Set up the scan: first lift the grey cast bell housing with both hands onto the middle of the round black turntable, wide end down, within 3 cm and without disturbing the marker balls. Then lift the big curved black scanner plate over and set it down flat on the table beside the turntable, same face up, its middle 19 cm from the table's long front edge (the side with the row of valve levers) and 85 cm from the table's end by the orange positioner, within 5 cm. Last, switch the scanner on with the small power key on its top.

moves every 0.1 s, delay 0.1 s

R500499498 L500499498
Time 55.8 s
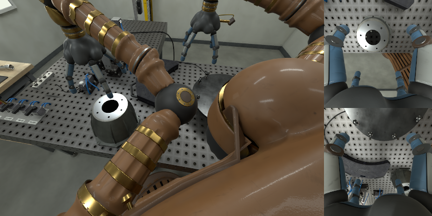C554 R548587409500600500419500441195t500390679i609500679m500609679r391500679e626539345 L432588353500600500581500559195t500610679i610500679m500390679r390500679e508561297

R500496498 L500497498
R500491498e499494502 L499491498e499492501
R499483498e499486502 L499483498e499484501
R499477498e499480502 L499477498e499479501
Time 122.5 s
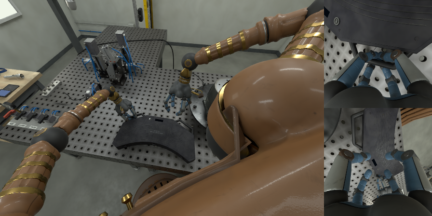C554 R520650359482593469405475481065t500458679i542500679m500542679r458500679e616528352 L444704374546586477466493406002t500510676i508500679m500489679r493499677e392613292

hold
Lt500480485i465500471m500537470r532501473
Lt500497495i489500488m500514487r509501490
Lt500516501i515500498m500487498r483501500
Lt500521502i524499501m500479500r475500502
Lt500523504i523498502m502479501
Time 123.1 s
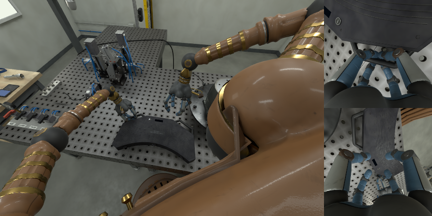C554 R520650359482594469405475481065t500458679i542500679m500542679r458500679e616528352 L444704374546586476466493406013t500517675i515503676m497483677r486500676e392613292

Lt500518503i518497502m504483501r484500503
R500499499 Lt500513502i507499501m501493501r494500501
Lt500510502i501500501m500499501
Lt500506502i498500501m499503501
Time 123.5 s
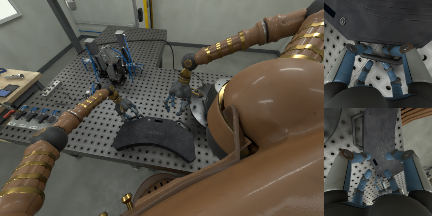C554 R520651359482594469405475481065t500458679i542500679m500542679r458500679e616528352 L444703375546586477466493406052t500536678i535500679m501465679r469500678e392612292

Li498500500r498500501
Lt500501501m500502500
Lt500499500
Lt500498500r497500501
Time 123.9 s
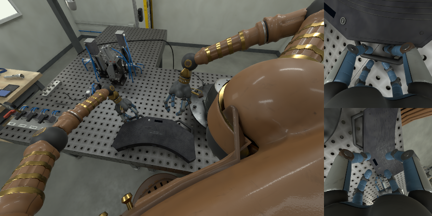C554 R520650359482594469405475481065t500458679i542500679m500542679r458500679e616528352 L444703375546586477466493406051t500538680i533500679m500468679r469500678e391612292

Rt500505501i499500501m500499501r501500501 Lt500498500
Rt500522501i493501503m500493502r506501503 Lt500497500
Rt500547495i493503508m499493507r506503509 Lt500497500r497501502
Rt500559484i497505510m499491509r506503510 Lt500497500
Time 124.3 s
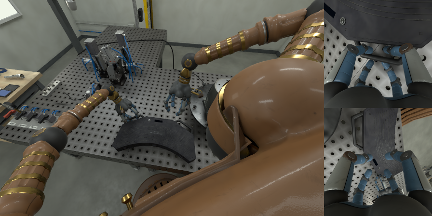C554 R520650359482594470405475481050t500470681i540501681m500540681r460500681e616528352 L444703375546586477466494406048t500535680i533500679m500468679r469499678e391613292

Rt500550479i493504506r507503506 Lr496501502
hold
Rt500507495i494501500m500494500r506501500
Ri495500499m500495498r504500499
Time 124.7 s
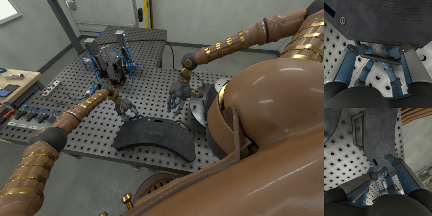C554 R520650359482594469405475481000t500526662i534505689m499534690r466504689e616528352 L444703375546586478466494406045t500533679i533500679m500468679r469500679e391613292

Rt500494505i493498490m500490489r510499489 Lr495501502
Rt500489508i494496469m501490468r505497468
Rt500483512i499495450m501502450r498497451
Ri511497455m501504454r490497458
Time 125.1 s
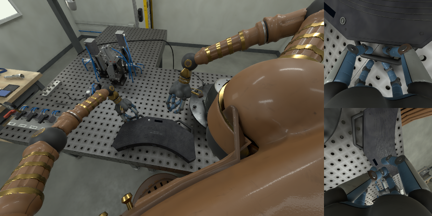C554 R520650359482594470405475481000t500523664i522502670m499531677r480502669e616528352 L444703375546586478466494406045t500533679i533500679m500468679r469500679e391613292

Rm501496463r489499477 Lr494501502
Rt500493504m500502485
Rt500495502i504500497m500504495r495500497
Rt500494503r497500496 Lr494501502
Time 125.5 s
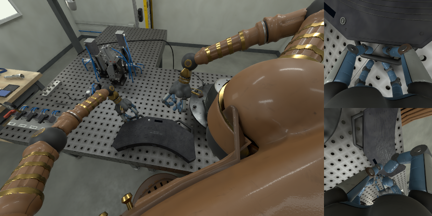C554 R520650359482594470405475481005t500507676i533500633m500531634r468500637e616528352 L444703375546586478466494406045t500533679i533500679m500468679r469500679e391613292

R497500499t500494503m500502499r498500496 L498499498t500500499
R494500499 L495494499r493501502
R490501500 L492488501
R486502501 L489483502r500499500
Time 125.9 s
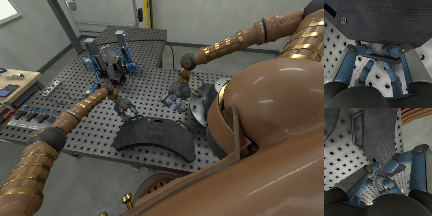C554 R518651360482593469405476481014t500500679i534500632m500534632r466500633e615529353 L443701375546586478466494406045t500533679i533500679m500468679r464501680e390612292

R483504501 L486478504499500500500r504499499e499484507
R480505501 L484474505r505499499
R477508502 L481469503r504500499
R473511503 L477466497
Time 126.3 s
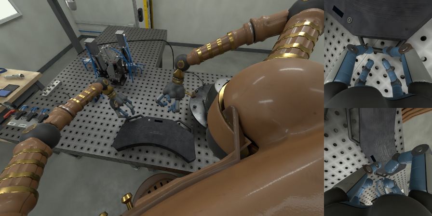C554 R510653361482593469405476481015t500500679i534500632m500534632r466500632e609531359 L436691378546586477467493406045t500533679i533500679m500468679r466500680e388606293

R470516504 L473464488
R468521504 L471465479499500500500e471486484
R470522504 L472468476e471487482
R474521505 L476472475e475490482
